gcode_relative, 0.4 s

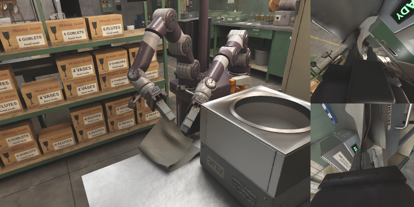R 381 -495 954, 82 20 -54, -57 15 -81, 6. L 413 -450 918, 46 -80 -37, 59 -4 80, 34. Camera 968 -829 1351, -81 38 -44, 46 89 -7

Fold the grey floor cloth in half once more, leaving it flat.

T1 G91 G1 X-0.3 Y0.7 Z6.0 A-0.5 B2.9 C0.3 S3.5
T2 G91 G1 X-2.3 Y4.7 Z0.1 A-0.5 B1.9 C3.0 S34.0
